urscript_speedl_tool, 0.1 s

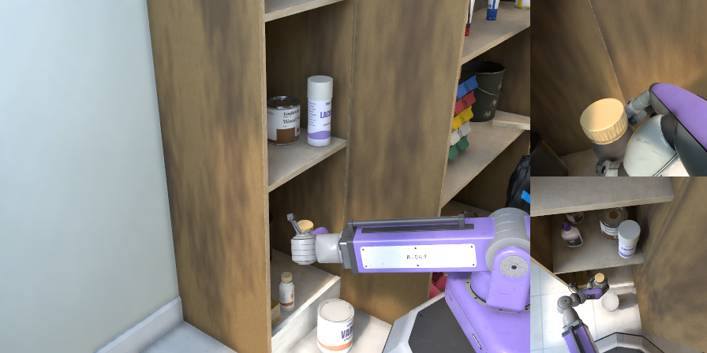R 99 929 1427, -39 57 72, 88 0 47, 46, tips 15 16 122, 20 76 123, 4 77 124, -13 73 120, -28 71 108. Camera 1189, -1 45 89, 100 2 0

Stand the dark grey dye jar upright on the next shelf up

speedl(in_tool([0.076, -0.048, -0.210, -0.28, -0.02, 0.19]), a=5)
rq_move(169)
set_thumb([0.000, 0.000, 0.000])
set_index([0.000, 0.000, 0.000])
set_middle([0.000, 0.000, 0.000])
set_ring([0.000, 0.000, 0.000])
set_little([0.000, 0.000, 0.000])
